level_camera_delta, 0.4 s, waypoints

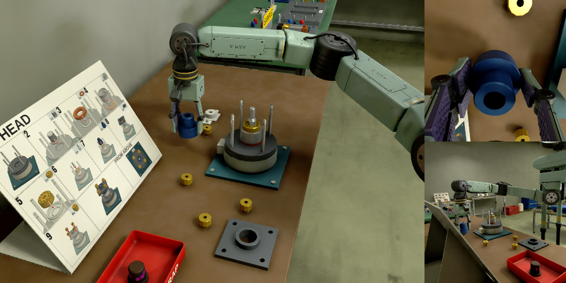R -72 573 956, 0 100 0, 95 0 -31, 54. Base. Camera 643, 0 55 84, 100 1 0

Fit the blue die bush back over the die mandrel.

R518427492500500500489 B500500500
